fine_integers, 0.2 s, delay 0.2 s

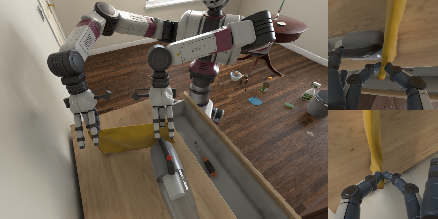R 694 -299 346, 24 26 -94, 86 40 33, 0, tips 0 -9 145, 23 89 140, 0 6 147, -23 89 140. L 594 -84 345, 30 13 -95, -86 -40 -32, 0, tips 0 10 144, 23 -78 145, 0 -7 147, -23 -78 145. Camera 962 45 826, -65 -21 -73, -31 95 0
69370,-29882,34596,16006,25740,5439,0,0,-948,14504,2303,8877,14020,0,579,14727,-2303,8876,14020,59437,-8375,34490,-24070,15346,-2622,0,0,991,14425,2303,-7830,14506,0,-677,14662,-2303,-7829,14506

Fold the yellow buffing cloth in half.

69364,-29893,34595,16092,25671,5432,0,0,1893,12777,2303,8979,13956,0,-3433,11651,-2303,8980,13956,59422,-8384,34483,-24066,15352,-2620,0,0,-1638,12891,2303,-7856,14506,0,3302,11780,-2303,-7856,14506
